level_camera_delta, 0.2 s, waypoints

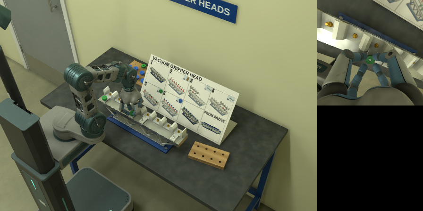R -183 1428 1368, 0 100 0, 54 0 -84, 27, tips 0 -23 157, 22 0 157, 0 23 157, -24 0 157. Base. Camera 1579, -2 71 70, 100 3 0

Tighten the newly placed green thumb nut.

R498473502500500500501t500499500i502500500m500502500r499500500 B500500500
